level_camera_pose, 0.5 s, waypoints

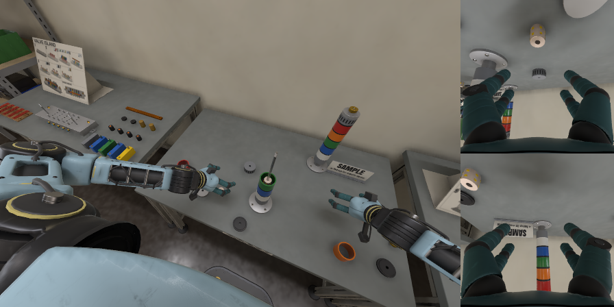R 411 574 259, 11 73 67, -99 -1 17, 81, tips 19 -49 131, 19 48 131, -19 48 131, -19 -48 131. L -32 604 356, 52 73 44, -65 0 76, 81, tips 18 48 131, 19 -48 131, -19 -48 131, -19 48 131. Base. Camera 709, 0 78 63, 100 0 0
R603643315511573567401499517081t500500500i500500500m500500500r500500500 L492651339552573544435500576081t500500500i500500500m500500500r500500500 B500500500

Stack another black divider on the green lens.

R652658318535572559414500551080 L492651339552573544435500576080m500500499r500500499
